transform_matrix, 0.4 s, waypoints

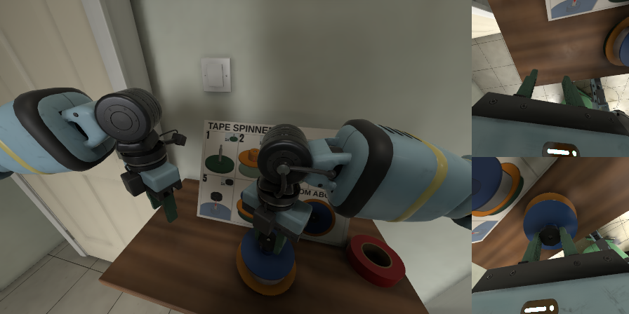R 448 0 98, 0 0 -100, -46 -89 0, 35. L 438 231 143, 0 0 -100, -40 -92 0, 49. Base. Head 13 30. Camera 238 21 414, 84 20 -50, 23 -97 0
right matrix: 0.888 -0.459 -0.004 0.448 -0.459 -0.888 0.002 0.000 -0.005 0.000 -1.000 0.098; gripper: 0.035
left matrix: 0.918 -0.397 0.002 0.438 -0.397 -0.918 0.002 0.231 0.001 -0.003 -1.000 0.143; gripper: 0.049
base: 0.000 0.000 0.000
head: 0.230 0.521

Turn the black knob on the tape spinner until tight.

right matrix: 0.118 -0.993 0.000 0.449 -0.993 -0.118 -0.004 -0.002 0.004 0.001 -1.000 0.099; gripper: 0.030
left matrix: 0.918 -0.397 0.001 0.438 -0.397 -0.918 0.003 0.231 0.000 -0.003 -1.000 0.143
